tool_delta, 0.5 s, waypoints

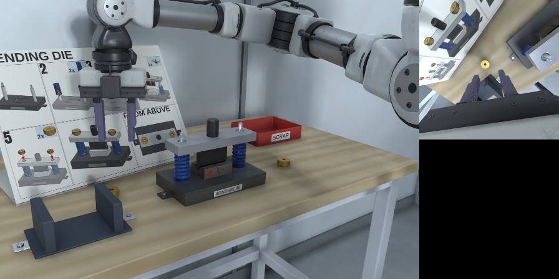R -167 214 683, 0 100 1, 100 0 9, 42. Base. Camera 1061, 1 31 95, 100 -2 0

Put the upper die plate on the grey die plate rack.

R513549468499500542528
